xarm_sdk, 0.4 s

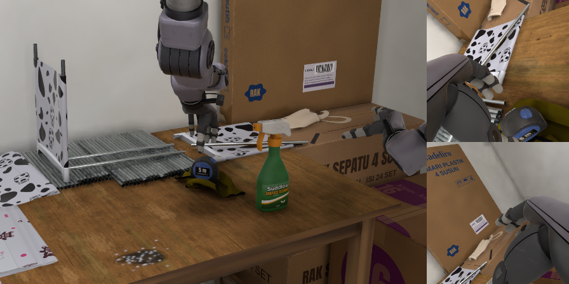R 504 -83 213, 61 75 -26, 79 -55 25, 96, tips 15 -12 123, 26 105 124, 5 107 125, -16 106 122, -39 99 105. L 559 310 111, 0 0 -100, -100 6 0, 65, tips 15 -7 124, 24 -87 125, 5 -87 125, -14 -87 122, -36 -85 110. Base. Camera -924 -65 655, 92 22 -33, 24 -97 1
right.set_servo_cartesian([504.2, -83.1, 213.0, 135.7, -69.0, 97.4])
right.set_gripper_position(850)
right.move_thumb(15.2, -12.5, 122.9)
right.move_index(25.9, 105.4, 124.4)
right.move_middle(5.0, 106.7, 125.4)
right.move_ring(-16.1, 106.0, 121.8)
right.move_little(-39.0, 99.0, 104.8)
left.set_servo_cartesian([559.3, 309.6, 110.5, 179.9, 0.2, -93.5])
left.set_gripper_position(577)
left.move_thumb(15.2, -6.6, 124.1)
left.move_index(24.1, -86.9, 125.4)
left.move_middle(5.0, -86.7, 125.2)
left.move_ring(-14.3, -86.5, 121.8)
left.move_little(-36.1, -85.3, 110.1)
base.move(0.0, 0.0, 0.0)

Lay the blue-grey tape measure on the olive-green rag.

right.set_servo_cartesian([504.0, -83.1, 212.9, 135.8, -69.0, 97.3])
right.set_gripper_position(848)
right.move_thumb(15.4, -12.5, 123.1)
right.move_index(25.7, 106.1, 124.2)
right.move_middle(5.0, 107.3, 124.7)
right.move_ring(-16.5, 106.0, 121.8)
right.move_little(-39.7, 102.2, 102.8)
left.set_servo_cartesian([544.2, 323.2, 163.9, 179.9, 0.1, -93.6])
left.set_gripper_position(580)
left.move_thumb(15.3, -6.2, 124.0)
left.move_index(24.2, -87.1, 125.4)
left.move_middle(5.0, -86.3, 125.1)
left.move_ring(-14.3, -86.7, 121.8)
left.move_little(-36.5, -88.5, 108.6)
base.move(-0.1, 0.0, 0.0)
